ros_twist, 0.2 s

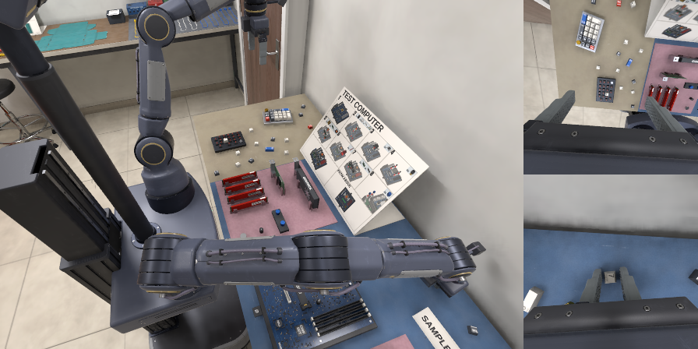R 712 -389 15, 35 5 -94, 14 -99 0, 28. L 460 360 373, 0 0 -100, 0 -100 0, 110. Base. Camera 190 -512 770, 20 64 -74, 95 -32 -2

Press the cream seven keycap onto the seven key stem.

right_twist: {linear: {x: -0.001, y: 0.002, z: -0.001}, angular: {x: 0.02, y: -0.04, z: 0.01}}
right_gripper: {position: 0.016}
left_twist: {linear: {x: 0.000, y: 0.000, z: 0.000}, angular: {x: 0.00, y: 0.00, z: 0.00}}
left_gripper: {position: 0.110}
cmd_vel: {linear: {x: 0.000, y: 0.000}, angular: {z: 0.00}}
